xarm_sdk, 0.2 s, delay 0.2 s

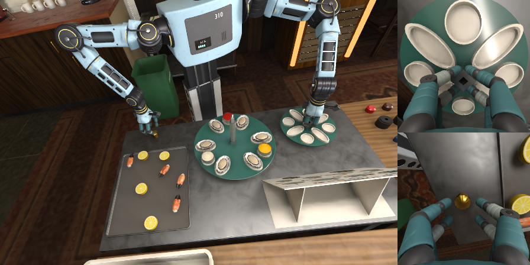R 93 -385 72, 0 0 -100, 82 -57 0, 42, tips 19 -29 131, 19 29 131, -19 29 131, -19 -29 131. L 442 326 48, 0 0 -100, 72 -69 0, 4, tips 20 9 130, 19 -11 131, -19 -11 130, -19 10 130. Base. Camera 864 -310 824, -63 14 -77, 39 91 -15
right.set_servo_cartesian([93.2, -385.0, 72.4, -179.9, 0.1, 55.0])
right.set_gripper_position(317)
right.move_thumb(18.7, -29.1, 131.4)
right.move_index(18.6, 28.8, 131.0)
right.move_middle(-18.6, 29.1, 130.9)
right.move_ring(-18.6, -29.1, 130.9)
left.set_servo_cartesian([441.8, 325.9, 47.7, 180.0, -0.1, 46.4])
left.set_gripper_position(34)
left.move_thumb(19.6, 9.3, 129.8)
left.move_index(18.6, -11.3, 130.6)
left.move_middle(-18.6, -11.1, 130.2)
left.move_ring(-18.6, 10.3, 130.0)
base.move(0.0, 0.0, 0.0)

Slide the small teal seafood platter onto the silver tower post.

right.set_servo_cartesian([92.8, -385.3, 72.2, -179.9, 0.0, 55.0])
right.set_gripper_position(316)
right.move_thumb(18.7, -28.9, 130.6)
right.move_index(18.6, 28.6, 131.0)
right.move_middle(-18.6, 28.5, 131.0)
right.move_ring(-18.6, -29.3, 131.0)
left.set_servo_cartesian([442.2, 322.5, 106.6, 180.0, -0.1, 46.4])
left.set_gripper_position(0)
left.move_thumb(18.4, -13.3, 117.0)
left.move_index(19.6, 23.7, 105.6)
left.move_middle(-18.1, 21.8, 107.7)
left.move_ring(-18.1, -22.4, 107.5)
